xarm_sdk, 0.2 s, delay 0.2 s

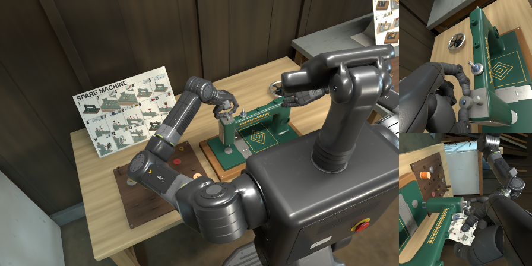R 400 -213 281, 66 32 -68, -27 94 19, 10, tips 15 29 124, 15 64 125, 6 43 75, -10 40 66, -22 39 59. L 479 -1 237, 0 -1 -100, -41 91 -1, 6, tips 10 -31 107, 26 -59 108, 6 -45 69, -10 -41 63, -22 -41 56. Base. Camera -245 318 1036, 64 -18 -75, -36 -93 -8
right.set_servo_cartesian([399.6, -213.1, 280.6, 164.8, 45.1, -175.0])
right.set_gripper_position(86)
right.move_thumb(14.8, 29.2, 124.4)
right.move_index(15.3, 64.5, 125.3)
right.move_middle(6.3, 43.4, 74.6)
right.move_ring(-9.8, 39.9, 65.8)
right.move_little(-21.7, 39.3, 59.3)
left.set_servo_cartesian([479.2, -1.5, 236.8, -179.7, -0.1, -155.8])
left.set_gripper_position(50)
left.move_thumb(9.9, -31.4, 107.0)
left.move_index(25.9, -59.4, 108.0)
left.move_middle(6.4, -44.6, 69.0)
left.move_ring(-9.6, -41.2, 62.7)
left.move_little(-21.5, -40.8, 56.4)
base.move(0.0, 0.0, 0.0)

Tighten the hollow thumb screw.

right.set_servo_cartesian([399.6, -213.1, 280.6, 164.9, 45.2, -174.9])
right.set_gripper_position(89)
right.move_thumb(14.7, 29.6, 124.4)
right.move_index(14.8, 65.2, 125.9)
right.move_middle(6.2, 43.3, 74.6)
right.move_ring(-9.8, 40.2, 65.1)
right.move_little(-21.6, 39.3, 59.4)
left.set_servo_cartesian([479.3, -1.6, 236.4, -179.8, -0.1, -155.8])
left.set_gripper_position(70)
left.move_thumb(6.1, -30.9, 107.0)
left.move_index(30.5, -62.0, 108.0)
left.move_middle(6.4, -44.7, 68.3)
left.move_ring(-9.6, -41.2, 62.4)
left.move_little(-21.4, -40.8, 56.5)
